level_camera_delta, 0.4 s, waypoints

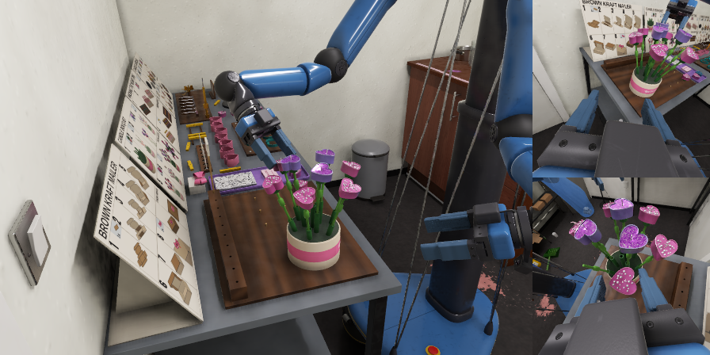R 8 417 859, 52 65 -55, -72 0 -69, 57. L 267 455 576, -86 36 37, 40 0 92, 73. Base. Camera 660, -3 48 88, 100 6 0

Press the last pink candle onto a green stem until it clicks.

R487486512 L500500500 B500500500
